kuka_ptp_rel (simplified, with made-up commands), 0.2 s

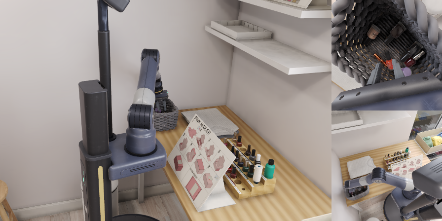R joints -59 64 58 -16 58 13, 410 474 95, 21 -12 -97, -78 57 -24, 32. Torso joints 534. Base. Camera -482 -1271 1034, 42 80 -44, 89 -45 4

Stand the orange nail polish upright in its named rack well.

PTP_REL {A1 -0.07, A2 1.32, A3 -0.18, A4 -0.21, A5 -1.08, A6 0.45}
